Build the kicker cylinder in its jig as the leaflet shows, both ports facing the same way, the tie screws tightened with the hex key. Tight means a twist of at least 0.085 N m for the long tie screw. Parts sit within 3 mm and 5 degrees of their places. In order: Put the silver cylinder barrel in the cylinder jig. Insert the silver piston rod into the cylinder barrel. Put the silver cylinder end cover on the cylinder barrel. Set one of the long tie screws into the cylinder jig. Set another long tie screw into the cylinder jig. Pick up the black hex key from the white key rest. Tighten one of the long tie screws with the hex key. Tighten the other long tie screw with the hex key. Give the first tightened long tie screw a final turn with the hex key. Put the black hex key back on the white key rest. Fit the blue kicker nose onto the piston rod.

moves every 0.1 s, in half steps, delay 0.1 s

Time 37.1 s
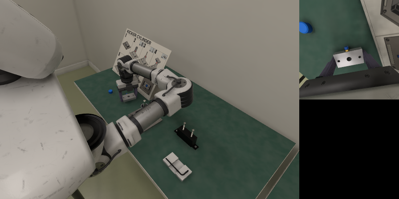C541 R471667441500600500591500541076e528599372

R500454500
R501440501
R503432497500492500500
R504432490500484500500
R506440486500476500500
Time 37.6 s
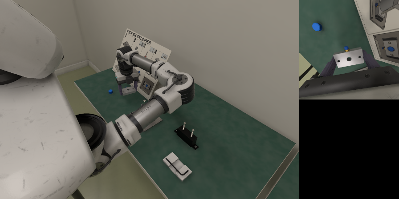C541 R471653441500600500589500545076e528593371

R509448483500468500500
R509452483499466499500
R510452485499466499500
R510452485500466500500
R510452482499466501500
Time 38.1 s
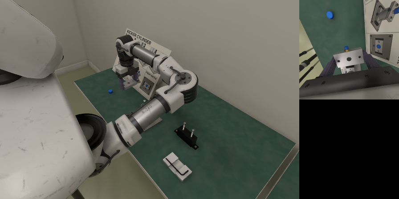C541 R474639437500600500572499569076e529587366

R510454482499466501500
R510460482500466500500
R513472479500466500500
R515484475500466500500
R518494472500468500500
